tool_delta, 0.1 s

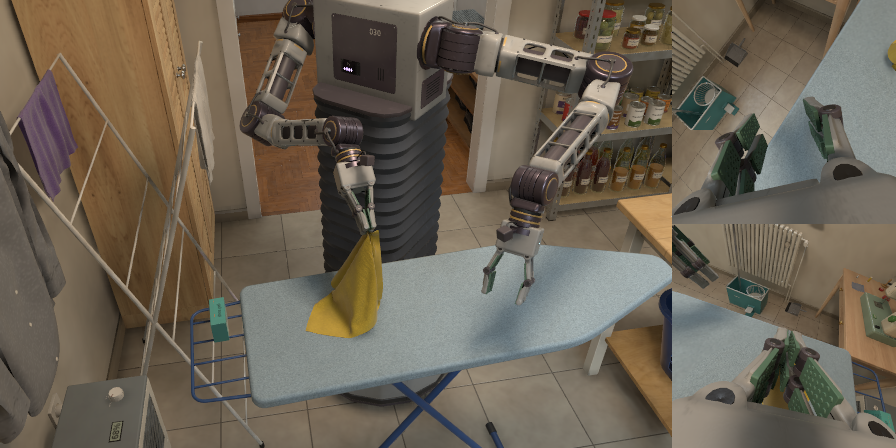R 43 789 1069, 21 61 -77, -96 0 -27, 3. L 330 873 932, -25 87 -43, -86 1 51, 60. Camera 1917, -2 59 81, 100 3 0

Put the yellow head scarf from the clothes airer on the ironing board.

R472463518505502497502 L500500500
